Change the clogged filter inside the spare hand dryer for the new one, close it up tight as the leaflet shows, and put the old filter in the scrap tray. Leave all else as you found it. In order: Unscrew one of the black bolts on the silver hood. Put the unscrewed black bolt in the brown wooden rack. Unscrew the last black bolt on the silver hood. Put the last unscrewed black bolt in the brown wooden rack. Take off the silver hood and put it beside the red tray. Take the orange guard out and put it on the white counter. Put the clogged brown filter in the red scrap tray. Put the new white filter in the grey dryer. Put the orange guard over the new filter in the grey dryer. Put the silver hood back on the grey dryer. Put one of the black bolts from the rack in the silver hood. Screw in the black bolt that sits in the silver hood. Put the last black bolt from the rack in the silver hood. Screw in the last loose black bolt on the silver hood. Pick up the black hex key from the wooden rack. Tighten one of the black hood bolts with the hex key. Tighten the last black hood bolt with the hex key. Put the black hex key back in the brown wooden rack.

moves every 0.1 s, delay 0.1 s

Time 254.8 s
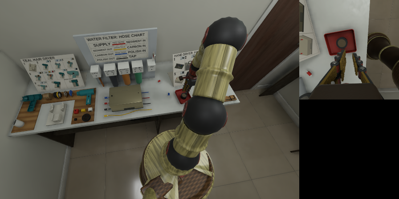C559 R578712398499600500520500402020e559558337 E468559

R564499500500490499500
R564498502500491498500
R564498502500491498500
R563499502500490499500
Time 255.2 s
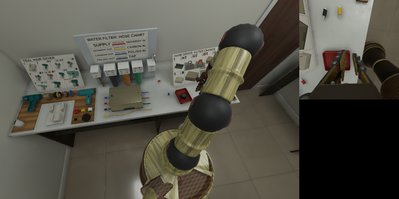C559 R605712399499600501534501406020e572563338 E468559

R563499501500490499500
R563499501500490499500
R560503500500491498500
R555510499501492498500
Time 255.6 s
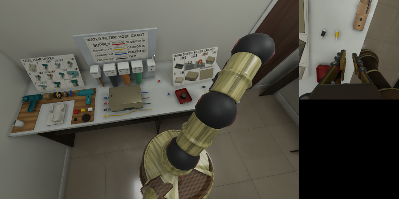C559 R632712400499600500548501412020e586571338 E468559

R547520500501493499500
R541527501500493499500
R534532500500494499500
R528532501501496498500
